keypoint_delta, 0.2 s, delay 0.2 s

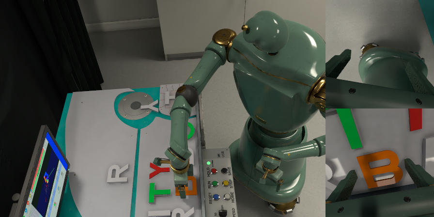R -67 1226 677, 0 100 0, 2 0 100, 96. L 308 1519 824, 0 100 0, -69 0 72, 110. Camera 2056, -9 75 65, 99 12 0

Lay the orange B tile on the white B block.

R501513500500499500500499500 L500500500
